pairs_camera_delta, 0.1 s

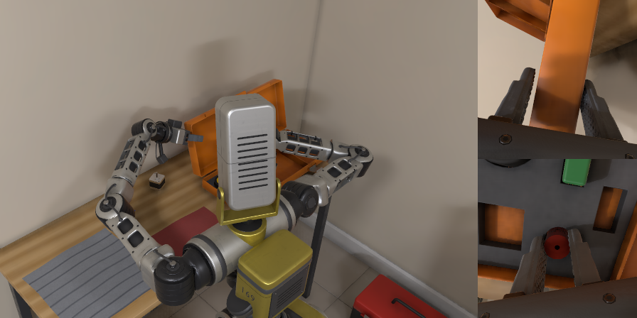R 60 90 1801, -17 75 64, 37 -56 75, 24. L -149 -74 1768, 65 6 75, -72 -24 65, 46. Base. Camera 1208, 6 -79 -61

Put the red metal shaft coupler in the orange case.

R: grip=+15 | L: position x=+0 y=+0 z=+0 | base forward=+0 left=+0 turn_left=+0.0
